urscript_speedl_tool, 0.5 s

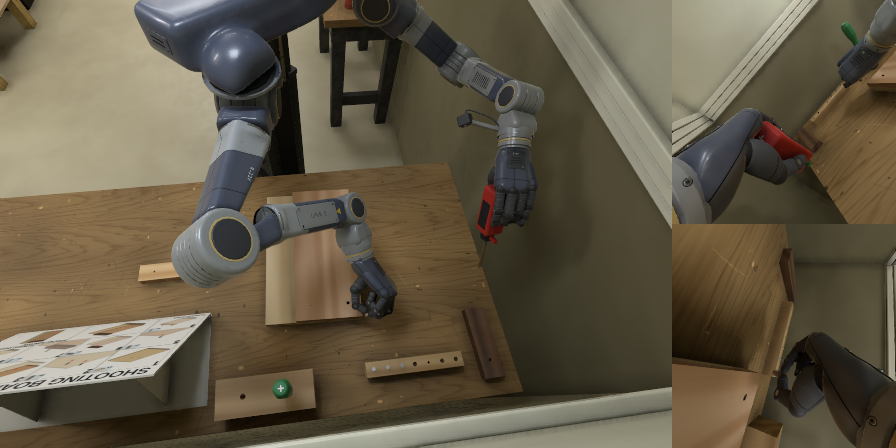R 86 752 164, -27 62 -73, 94 -1 -35, 0, tips 18 35 107, 19 53 109, 7 44 64, -10 41 58, -22 41 52. L 351 633 356, 3 89 -46, 22 44 87, 30, tips 33 -24 123, 17 -72 126, 4 -67 124, -12 -62 121, -27 -85 110. Base. Camera 819, 2 89 46, 100 -2 0

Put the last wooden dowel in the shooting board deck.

speedl(in_tool([0.033, -0.081, -0.011, -0.04, -0.01, -0.03]), a=5) # right
rq_move(254) # right
set_thumb([0.000, 0.000, 0.000]) # right
set_index([0.000, 0.000, 0.000]) # right
set_middle([0.000, 0.000, 0.000]) # right
set_ring([0.000, 0.000, 0.000]) # right
set_little([0.000, 0.000, 0.000]) # right
speedl(in_tool([0.000, 0.000, 0.000, 0.00, 0.00, 0.00]), a=5) # left
rq_move(215) # left
set_thumb([0.000, 0.000, 0.000]) # left
set_index([0.000, 0.000, 0.000]) # left
set_middle([0.000, 0.000, 0.000]) # left
set_ring([0.000, 0.000, 0.000]) # left
set_little([0.000, 0.000, 0.000]) # left
set_base([0.000, 0.000, 0.000])
